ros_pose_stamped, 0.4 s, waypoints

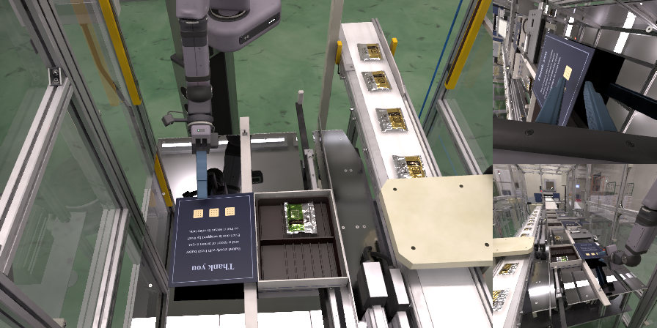R 408 -462 800, 61 -61 -50, -45 25 -86, 32. Camera 950 -816 1671, -46 44 -77, 72 69 -4
pose: {position: {x: 0.4083, y: -0.4619, z: 0.7996}, orientation: {x: -0.389, y: 0.775, z: -0.473, w: 0.157}}
gripper: {position: 0.0322}

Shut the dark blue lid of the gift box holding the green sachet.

pose: {position: {x: 0.4219, y: -0.4713, z: 0.8067}, orientation: {x: -0.429, y: 0.753, z: -0.482, w: 0.131}}
